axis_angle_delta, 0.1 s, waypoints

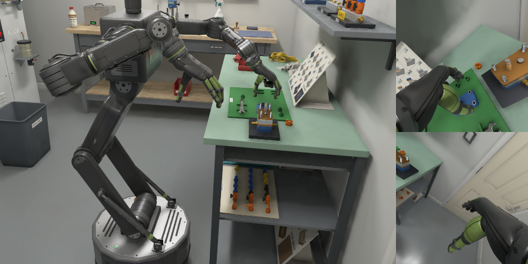R 341 -451 1137, 1 -1 -100, 100 0 1, 96, tips 15 -12 123, 21 106 124, 4 106 125, -13 107 122, -28 104 102. L 577 107 969, 0 1 -100, -100 1 0, 75, tips 15 -2 125, 24 -91 126, 6 -92 125, -10 -40 66, -21 -39 59. Base. Camera 450 -1364 1489, -11 89 -44, 99 13 2

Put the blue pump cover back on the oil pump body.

right position: 0.0 0.1 0.0; rotation: -0.77 -0.64 0.06 0.2
left position: 0.0 2.6 -1.3; rotation: 0.61 -0.10 0.79 0.7; gripper: 7.4; thumb: 0.0 0.0 0.0; index: 0.0 0.0 0.0; ring: 0.0 0.0 0.0; little: -0.1 -0.1 -0.2
base: 0.0 -0.1 0.0
